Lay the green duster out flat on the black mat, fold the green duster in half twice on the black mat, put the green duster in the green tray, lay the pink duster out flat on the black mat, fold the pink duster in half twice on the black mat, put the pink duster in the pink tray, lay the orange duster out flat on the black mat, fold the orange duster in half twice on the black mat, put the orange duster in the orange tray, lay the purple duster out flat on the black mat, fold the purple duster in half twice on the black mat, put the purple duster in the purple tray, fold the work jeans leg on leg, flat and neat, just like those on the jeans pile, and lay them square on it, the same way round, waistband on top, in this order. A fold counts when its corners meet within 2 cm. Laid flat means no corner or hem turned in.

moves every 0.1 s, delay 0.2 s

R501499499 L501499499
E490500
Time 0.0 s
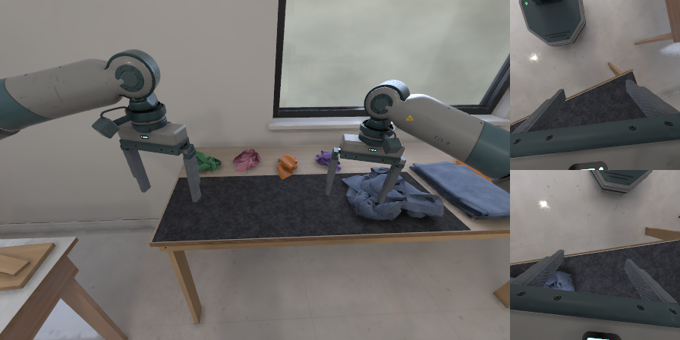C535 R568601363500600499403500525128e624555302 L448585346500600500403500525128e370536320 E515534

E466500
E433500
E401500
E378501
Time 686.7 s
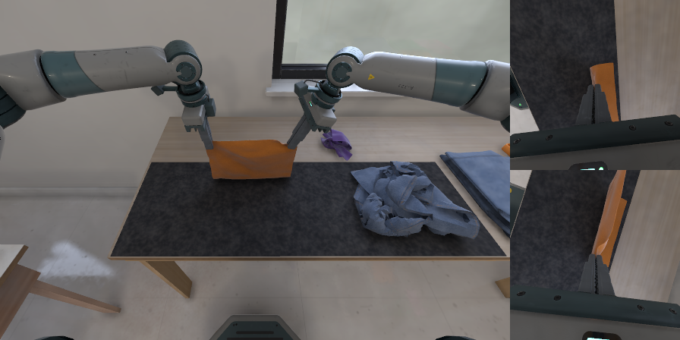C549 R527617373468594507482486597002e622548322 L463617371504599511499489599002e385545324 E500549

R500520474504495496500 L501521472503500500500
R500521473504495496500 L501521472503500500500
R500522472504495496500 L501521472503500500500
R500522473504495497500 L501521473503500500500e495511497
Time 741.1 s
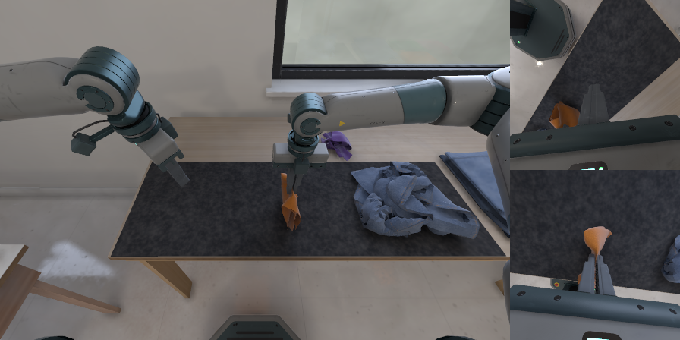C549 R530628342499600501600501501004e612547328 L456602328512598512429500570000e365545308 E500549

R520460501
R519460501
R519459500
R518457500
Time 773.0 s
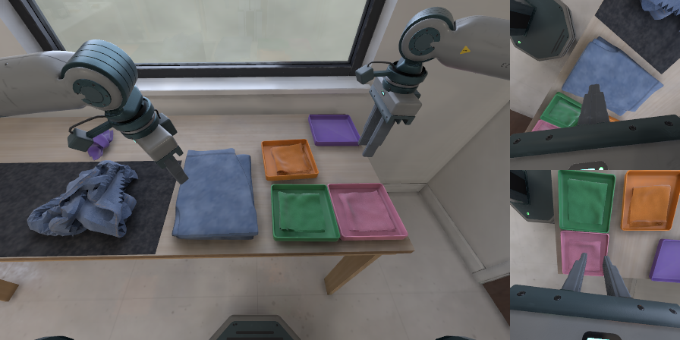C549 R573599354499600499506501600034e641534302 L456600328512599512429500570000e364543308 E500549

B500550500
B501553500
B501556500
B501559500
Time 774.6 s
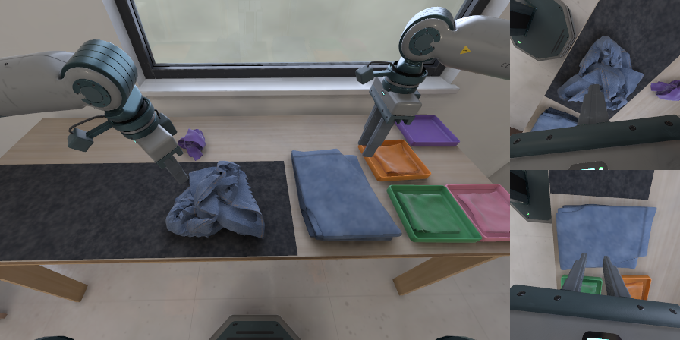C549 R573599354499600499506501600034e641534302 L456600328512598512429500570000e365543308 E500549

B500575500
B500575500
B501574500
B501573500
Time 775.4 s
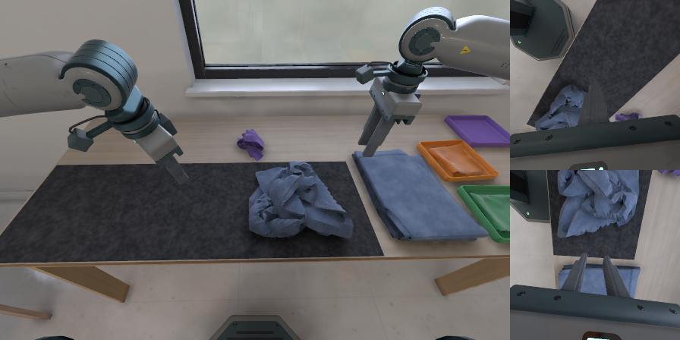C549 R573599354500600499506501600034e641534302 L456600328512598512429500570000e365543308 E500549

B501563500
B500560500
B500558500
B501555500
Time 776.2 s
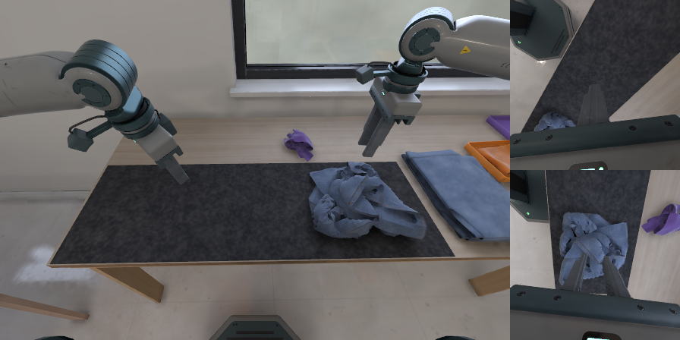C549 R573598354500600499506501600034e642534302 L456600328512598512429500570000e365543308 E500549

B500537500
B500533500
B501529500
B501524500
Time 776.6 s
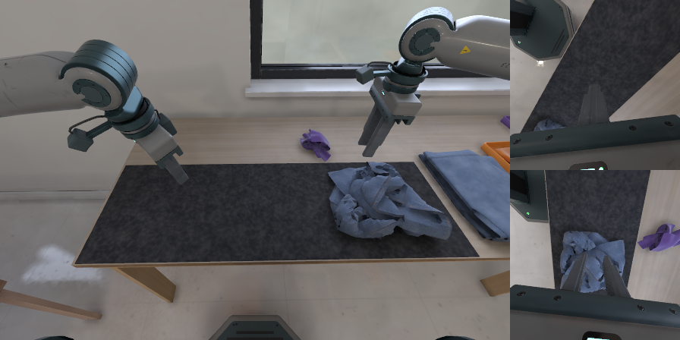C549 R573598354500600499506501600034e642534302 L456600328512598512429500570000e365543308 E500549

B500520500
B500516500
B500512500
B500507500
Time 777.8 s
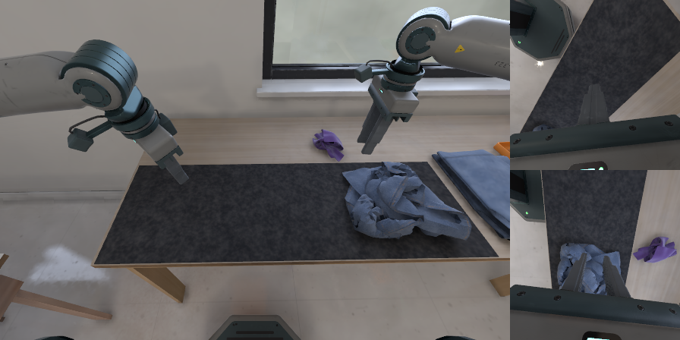C549 R574600361499600499506501600034e639536305 L456600328512598512429500570000e365543308 E500549

R517524558501497500500
R517528559501497499500e474513527
R517533558501497499500
R517536555
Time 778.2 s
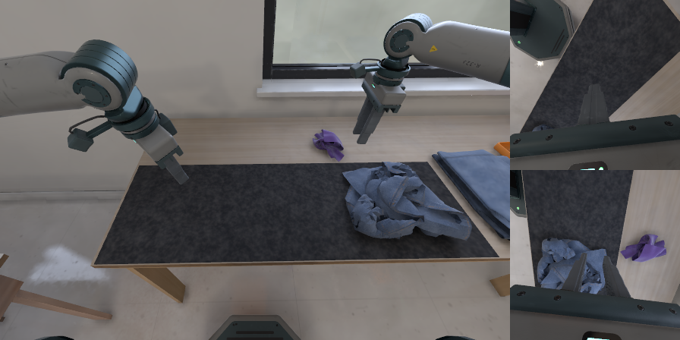C549 R579607378499600498502502600034e633540312 L456600328512598512429500570000e365543308 E500549

R518540550502498500500
R519543545502498500500
R520547541502498500500
R521550538
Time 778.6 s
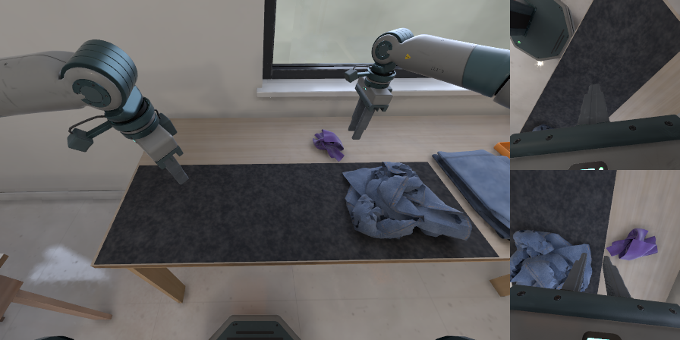C549 R584619395499600498500502600034e625546319 L456600328512598512429500570000e365543308 E500549

R520550534501498499500
R516543526
R512532518
R508519509
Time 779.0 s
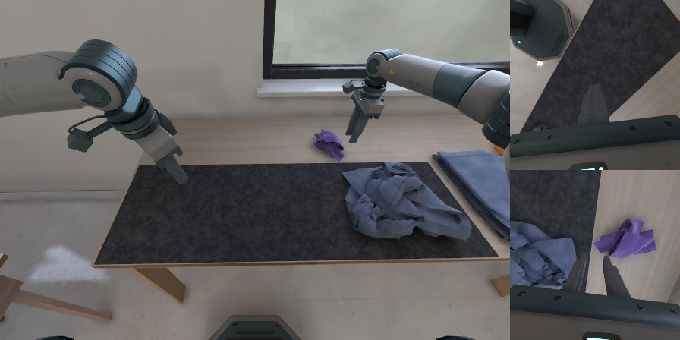C549 R590635406499600498498502600034e616555325 L456600328512598512429500570000e365543308 E500549

hold
hold
hold
hold
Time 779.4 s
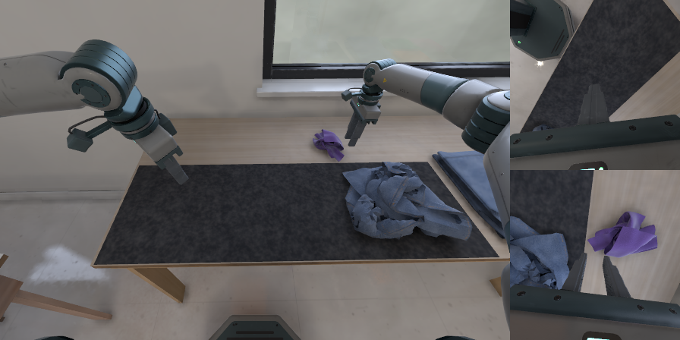C549 R592640409500600499498501600034e614558327 L456600328512598512429500570000e365543308 E500549

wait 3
R499498499
hold
hold
R496498498504501499505
R492497497508503497500
R487497496513505496497
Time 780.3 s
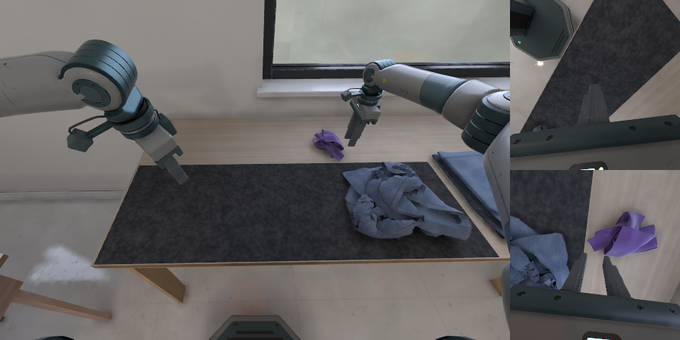C549 R592640409500600500498500600039e614558326 L456600328512598512429500570000e365543308 E500549

R484496497516507495500
R482495498518508494500
R481495500519508494500e512492492
R481495500519508494500
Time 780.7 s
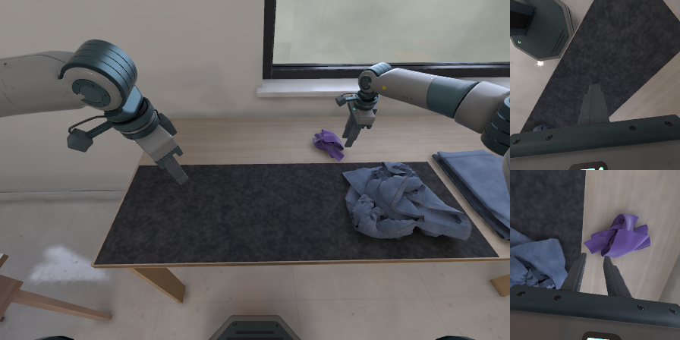C549 R588639409506599515504484599036e621556322 L456600328512598512429500570000e365543308 E500549

R482495501519508495500
R483495501519508495500
R484495502520508494500
R486497503520506493500
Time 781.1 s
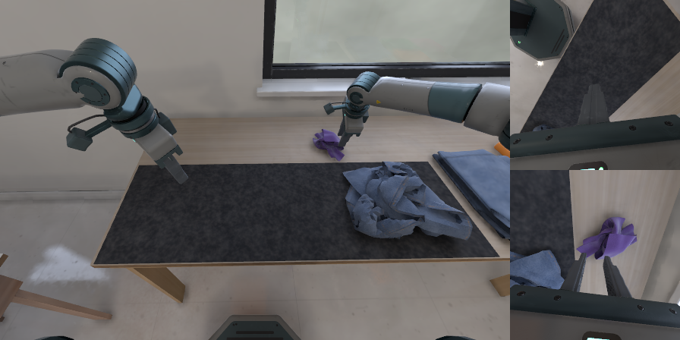C549 R582637409515593535511464593036e624553320 L456599328512598512429500570000e365543308 E500549

R487498504520504492500
R488502506519503491500
R489505508519502490500
R489509510520501489500
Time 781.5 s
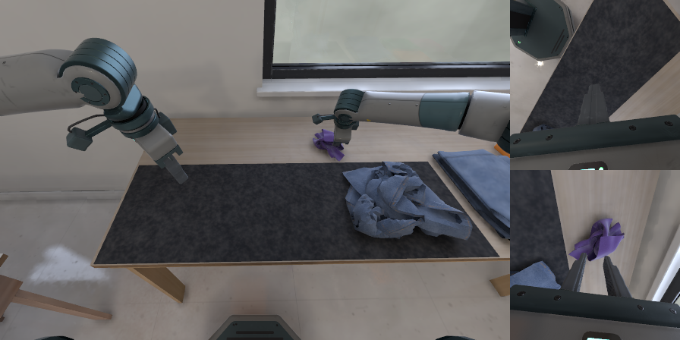C549 R578637411524582552512444582036e623555321 L456599328512598512429500570000e365543308 E500549

R488513511520501489500
R490516511520501489500
R491517511519501489500
R494515509516501491500
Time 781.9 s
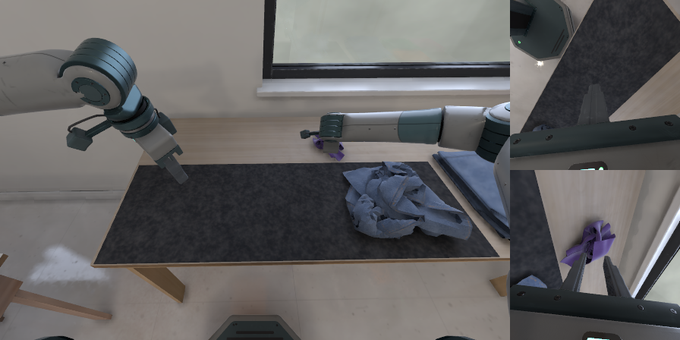C549 R575640414534566567506427568036e617563324 L456599328512598512429500570000e365543308 E500549

R494511507513500493500
hold
hold
hold
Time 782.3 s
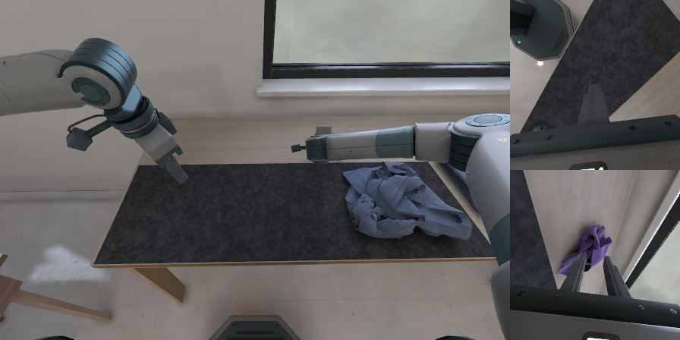C549 R573645417540552576500417556036e611570326 L456599328512598512429500570000e365543308 E500549

hold
hold
R501500502
R502501505e494499503
R503502508
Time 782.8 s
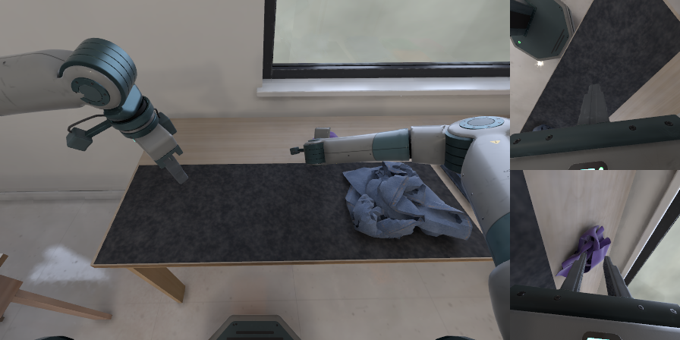C549 R573645417540550577499417555036e610571327 L456599328512598512429500570000e365543308 E500549

R504503510
R505503511
R506503511
R507501512
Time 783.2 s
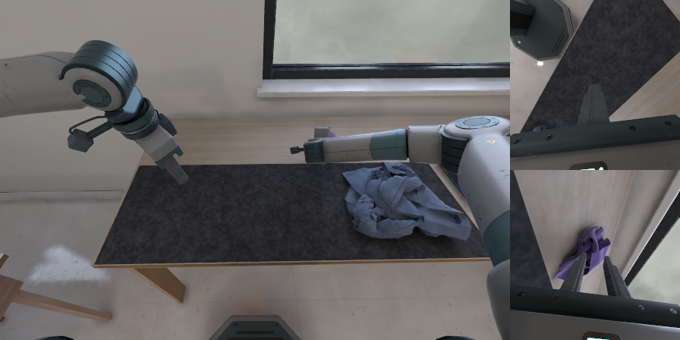C549 R574647420540550577499417555036e609571327 L456600328512598512429500570000e365544308 E500549

R508500512
R508499512
R508497512
R507496512
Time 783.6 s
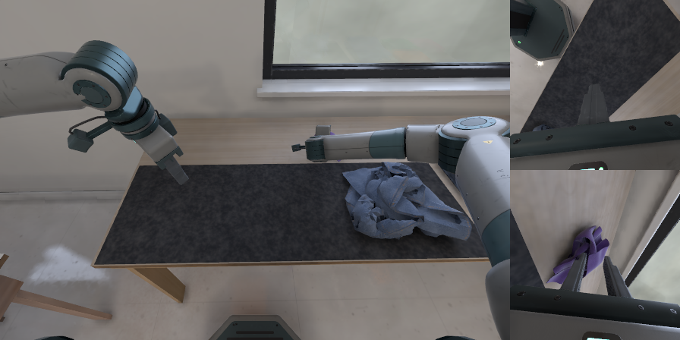C549 R576647424540550577499417555036e608572328 L456600328512598512429500570000e365544308 E500549

R507495511
R505496509
R504497506
hold
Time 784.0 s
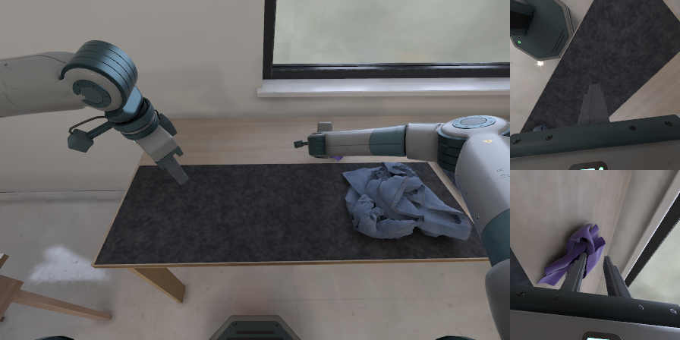C549 R578647428540551577499417555036e608571328 L456600328512598512429500570000e365544308 E500549

R501498501
hold
hold
hold
hold
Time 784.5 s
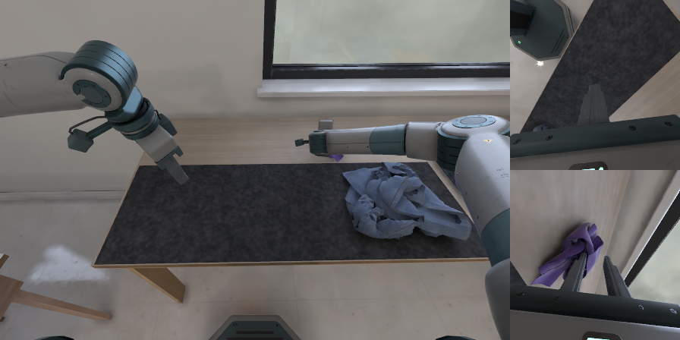C549 R579646429540551577499417555036e608571328 L456600328512598512429500570000e365543308 E500549

R500499499500500500493
hold
R500499499500500500493
hold
R501499499500500500493
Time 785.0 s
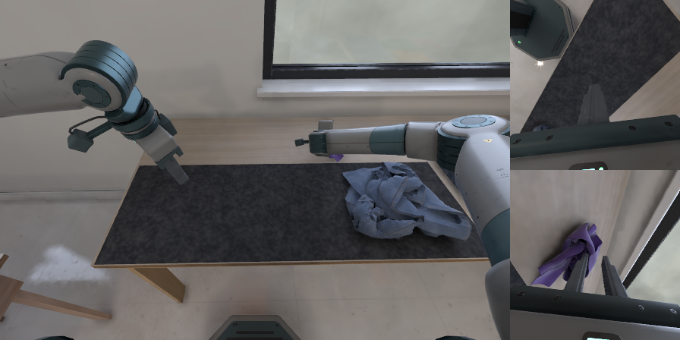C549 R579646429540551577499417555022e608571328 L456600328512598512429500570000e365544308 E500549

hold
R501499499500500500494
hold
R500498499501500500497
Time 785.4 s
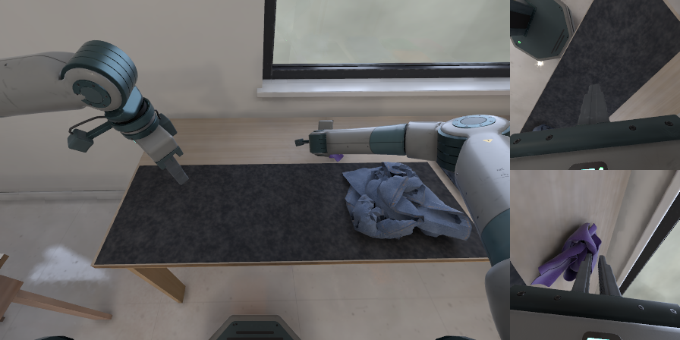C549 R579646429540551577499417556008e608571328 L456600328512598512429500570000e365544308 E500549

hold
R500499499500500500497
hold
R500499499
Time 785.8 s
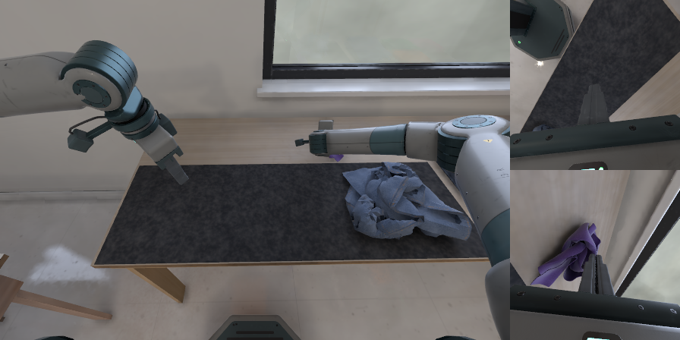C549 R579646429540550577499417555002e608571328 L456600328512598512429500570000e365544308 E500549

hold
hold
R499492498
R498485496
R497475495
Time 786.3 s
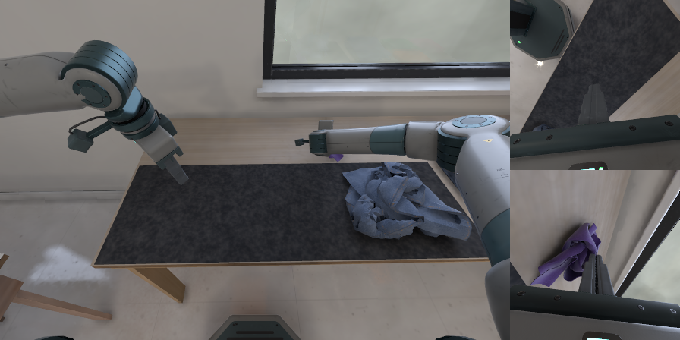C549 R579646429540551577499417556002e608571328 L456600328512598512429500570000e365544308 E500549

R497468493
R497465492497499502500
R496464491493497503500
R495465490490496504500
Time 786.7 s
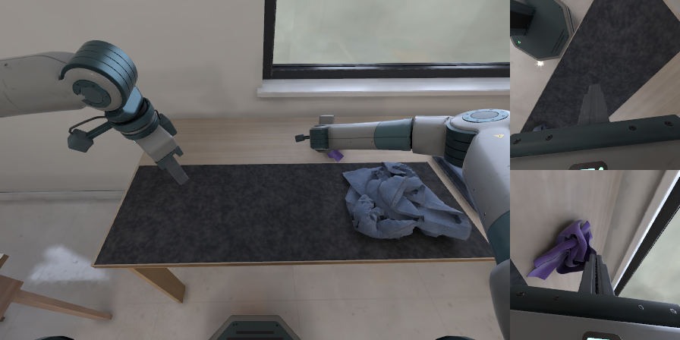C549 R578638428539551576499417556002e611566327 L456600328512598512429500570000e365544308 E500549

R494465490489495504500e512466496
R494466490488494505500
R494467490488494505500
R494467490488494506500
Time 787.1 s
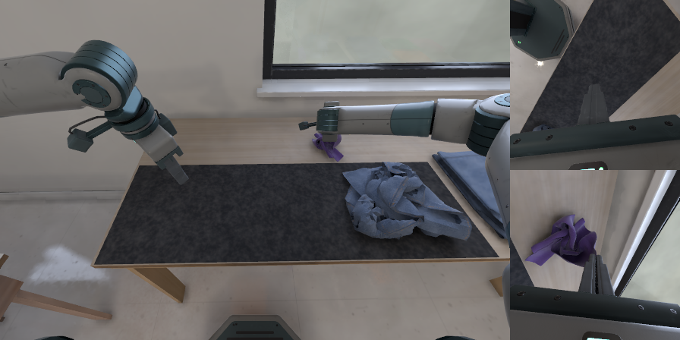C549 R576627425533561572499424565002e615555326 L456599328512598512429500570000e365543308 E500549

R493467489488494505500
R494472489490495504500
R495479490492496503500
R497487493495498502500
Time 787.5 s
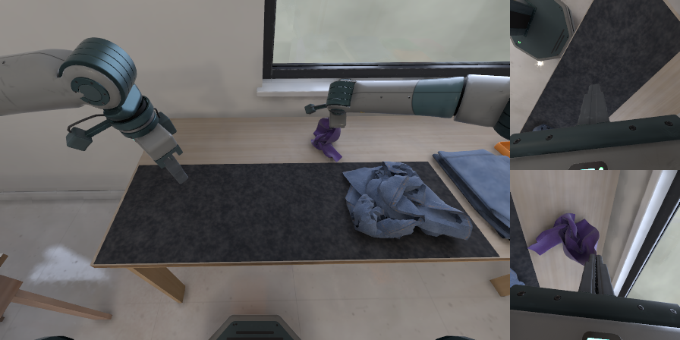C549 R574617422525571566499432574002e619546323 L456599328512598512429500570000e365543308 E500549

hold
hold
hold
hold
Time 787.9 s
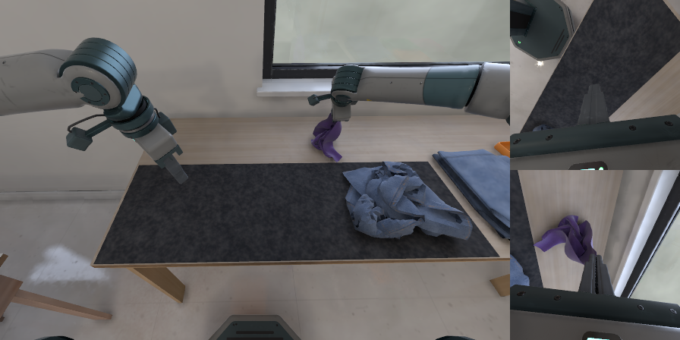C549 R573614421523574563498436576002e620544323 L456599328512598512429500570000e365543308 E500549

hold
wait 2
R500490497498500501500 L503501504501502498540
R500481494495499502500 L507502509503504497540
R499468490492498502500 L510504515505507495535
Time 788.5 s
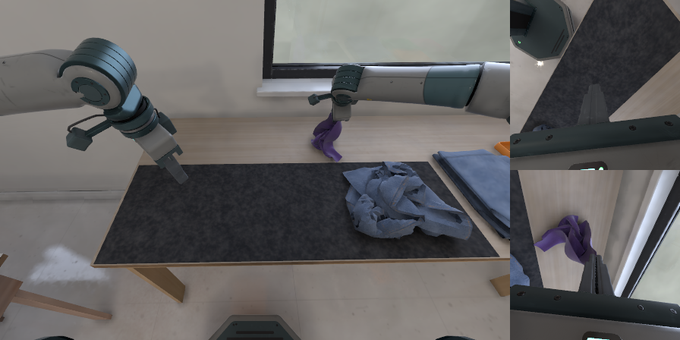C549 R573613421523575563499436577002e620543322 L456599328513598512429500570009e365543308 E500549

R498460486490498503500e501473496 L513505520506509493500
R495455485488497503500 L515506522507510492500
R493454484487497504500 L516506522507511491500
R489454483487497504500 L515506521508511491500
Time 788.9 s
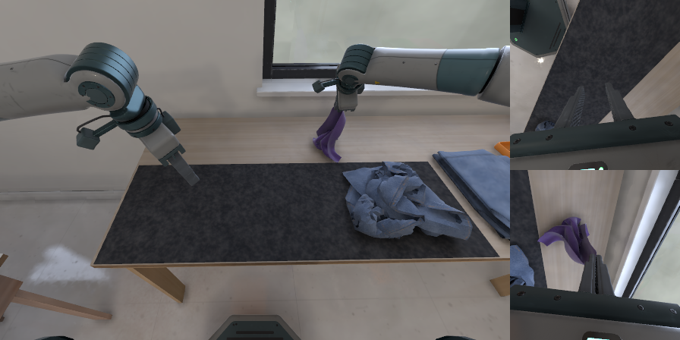C549 R573603418519581556499443582002e621536321 L460602334520597516435501576044e364547308 E500549

R487454483487497504500 L513505520508511490500
R485455482487497504500 L512505517507511489500
R485456481487497504500 L511504516507510488500
R485456479486498504500 L510504514506510487500
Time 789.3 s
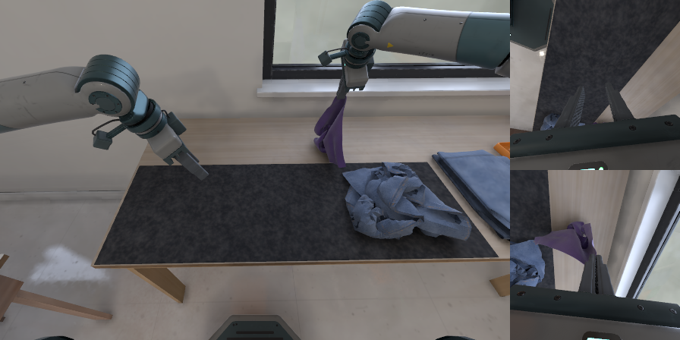C549 R570590413514588545498455589002e620528320 L464604341532593520445501584044e362553305 E500549

R485457478486498504500 L509503513506510487500
R484458477486499504500 L508503512506510487500
R482460475487499504500 L507503511506510488500
R479462473487499504500 L507503510506509488500
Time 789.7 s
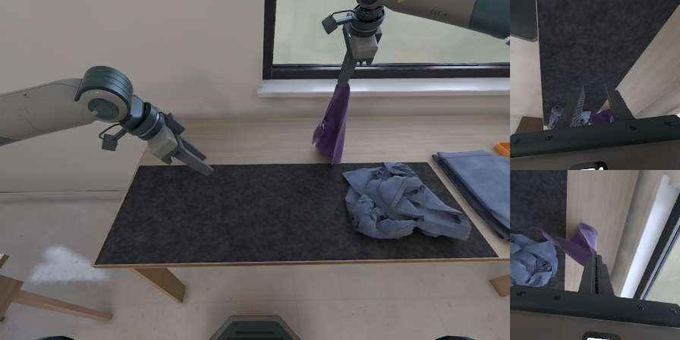C549 R565576406509595531498469595002e616522321 L467606345547586521455502589044e358558300 E500549

R477463472487499504500 L506503509505509489500
R474465472488499503500e476479505 L506502508505509489500
R472467471488499503500 L506502507505509488500
R469469469487500503500 L507502507505509488500
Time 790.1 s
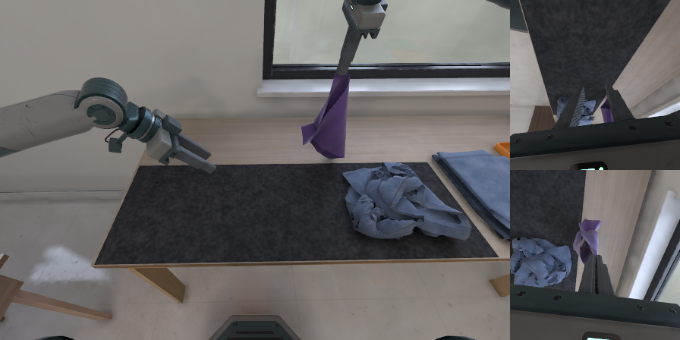C549 R558565398505598518498482598002e610515322 L469607349559578520465502594044e355563296 E500549

R467472467487500504500 L508503506505509488500
R467475465488500504500 L509503506505509487500
R467480464490500503500 L510503505504509485500
R467483463 L511503505503508485500
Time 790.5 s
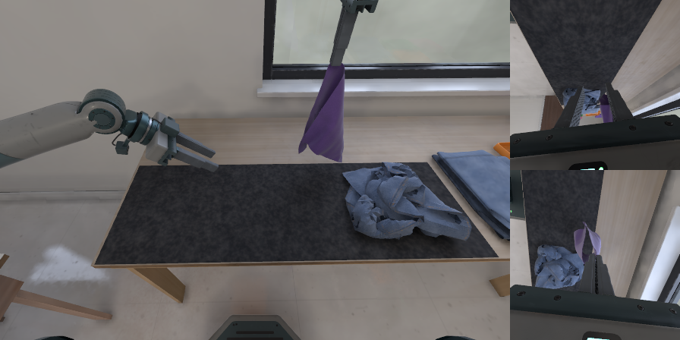C549 R548556389501600505498495600002e603510323 L472608351570569517475501597044e354568293 E500549

R466486463 L511503506503507484500
R466488463 L511503506503507484500
R467490463 L510504506503507485500
R466492464 L510504505502507485500
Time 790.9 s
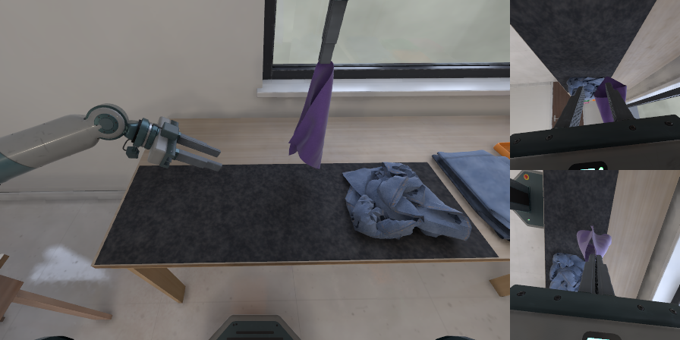C549 R537552377500600500498500600002e600506323 L475610353582556513484501599044e354576291 E500549

R465494465e487489499 L510504504502507485500
R465494465 L510504503502506486500
R467495465 L510504502502506486500e512529501
R474496469 L508503501502505489500
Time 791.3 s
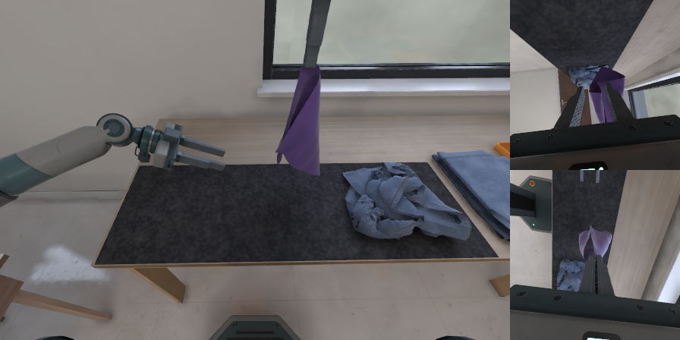C549 R526549367500600500498500600002e596502322 L478611355591541507492501600044e357585290 E500549

R481497476 L507502501501504491500
R489498484
hold
R499500496
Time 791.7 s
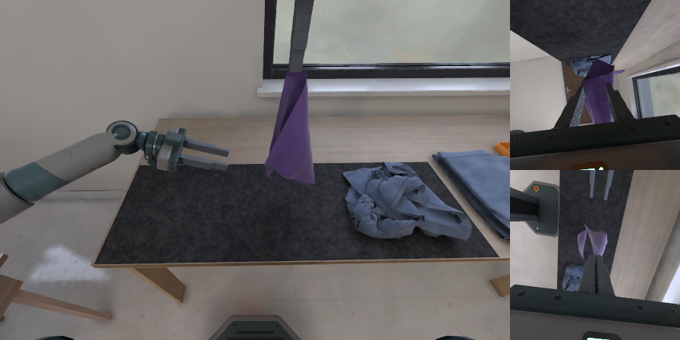C549 R519548359500600500498500600002e594500322 L480612356595531503497500600044e360591290 E500549

hold
L501499498
hold
hold
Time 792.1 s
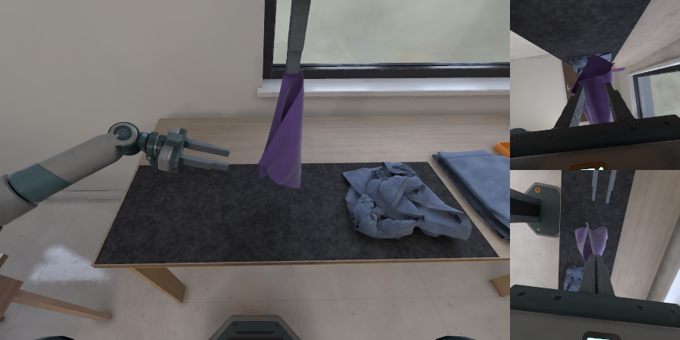C549 R518548358500600500498500600002e593500322 L480612356595531503497500600044e360592290 E500549

hold
hold
hold
R502499499 L500499499
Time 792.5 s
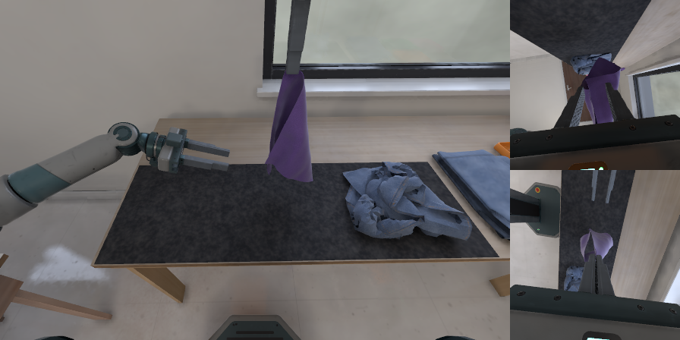C549 R518548358500600500498500600002e593500322 L480612356595531503497500600044e360592290 E500549

R503499499
hold
hold
hold
